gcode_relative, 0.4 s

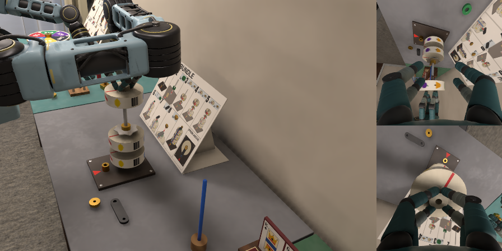R 430 -39 315, 1 2 -100, -23 97 1, 1, tips 21 -6 127, 19 11 129, -19 12 130, -19 -14 130. L 456 149 276, 3 -68 -73, 100 4 0, 58, tips 18 37 131, 19 -37 131, -19 -37 131, -19 37 131. Base. Camera -70 -842 768, 59 61 -53, 74 -67 5

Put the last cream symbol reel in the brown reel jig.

T1 G91 G1 X-0.3 Y0.1 Z-18.3 A0.1 B-0.1 C0.1 S0.0
T2 G91 G1 X0.0 Y0.0 Z0.0 A0.0 B0.0 C0.0 S58.3
